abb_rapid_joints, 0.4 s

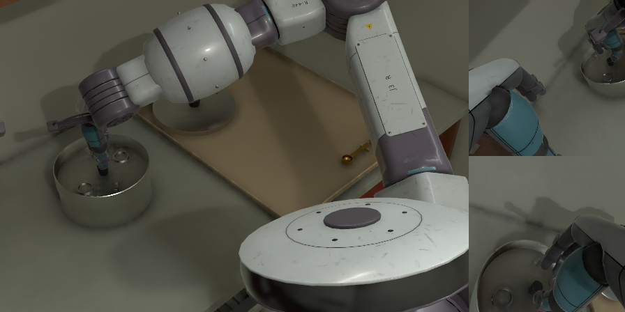R joints -15 136 51 109 73 -78 103, 793 -271 127, 3 -3 -100, 76 -64 4, 35, tips 21 30 153, 30 86 155, 5 86 154. L joints 117 24 -46 92 71 -94 12, 806 6 264, 0 0 -100, -71 70 0, 119, tips 21 14 152, 30 -130 154, 6 -130 154. Torso joints 284. Base. Camera 23 497 1047, 38 -64 -66, -86 -51 0
T_ROB_R: MoveAbsJ [-15.2,136.4,50.6,109.0,72.9,-78.4,102.7], vmax, fine, tool0;
T_ROB_R: g_MoveTo 34.9;
T_ROB_R: Set_thumb [21.2,30.3,153.0];
T_ROB_R: Set_index [30.2,85.7,154.7];
T_ROB_R: Set_middle [5.5,85.5,154.4];
T_ROB_L: MoveAbsJ [117.1,24.2,-46.1,92.0,71.1,-94.4,12.5], vmax, fine, tool0;
T_ROB_L: g_MoveTo 119.0;
T_ROB_L: Set_thumb [21.4,13.5,151.9];
T_ROB_L: Set_index [29.9,-129.6,153.6];
T_ROB_L: Set_middle [5.8,-130.1,154.5];
Set_torso [283.7];
Set_base [0.0,0.0,0.0];

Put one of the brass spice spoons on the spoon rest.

T_ROB_R: MoveAbsJ [-14.5,136.4,50.8,108.7,73.6,-78.8,102.0], vmax, fine, tool0;
T_ROB_R: g_MoveTo 34.8;
T_ROB_R: Set_thumb [21.1,30.5,153.0];
T_ROB_R: Set_index [30.2,85.6,154.7];
T_ROB_R: Set_middle [6.2,85.9,154.6];
Set_base [0.0,-0.2,0.0];
